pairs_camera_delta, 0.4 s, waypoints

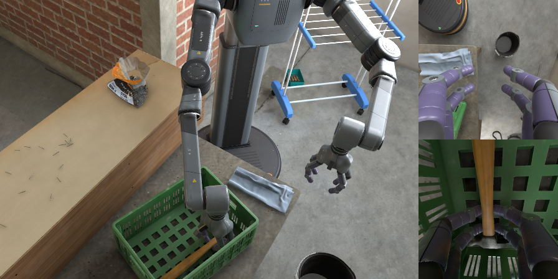R 24 363 1437, 0 68 74, -65 -56 51, 15, tips 22 -18 174, 22 16 174, -22 20 175, -22 -19 175. L 412 147 1431, -7 65 76, 84 44 -30, 59, tips 22 40 176, 22 -39 176, -22 -39 176, -22 39 176. Camera 1354, 7 -65 -76

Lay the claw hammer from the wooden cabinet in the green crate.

R: position x=+1 y=+0 z=+1 rotation rx=+0.1 ry=+0.1 rz=-0.1 grip=+12 thumb thumb_x=+0 thumb_y=-8 thumb_z=+1 index index_x=+0 index_y=+8 index_z=+1 middle middle_x=+0 middle_y=+7 middle_z=+0 ring ring_x=+0 ring_y=-7 ring_z=+1 | L: position x=+0 y=+0 z=+1 rotation rx=-0.4 ry=+0.0 rz=+0.3 grip=-1 index index_x=+0 index_y=+0 index_z=+0 middle middle_x=+0 middle_y=+0 middle_z=+0 ring ring_x=+0 ring_y=+0 ring_z=+0
